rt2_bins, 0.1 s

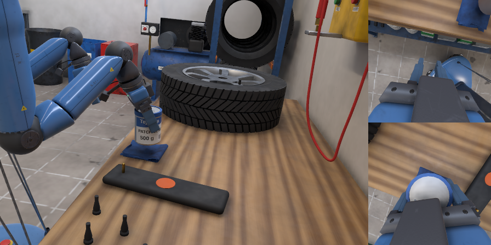R 468 -177 107, 42 -12 -90, -27 -96 1, 84. L 417 98 107, 29 -29 -91, -71 -71 0, 32. Camera -23 -949 454, 59 73 -35, 79 -60 9

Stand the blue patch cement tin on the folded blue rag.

0 128 132 120 128 128 128 49 128 128 128 128 128 128 169
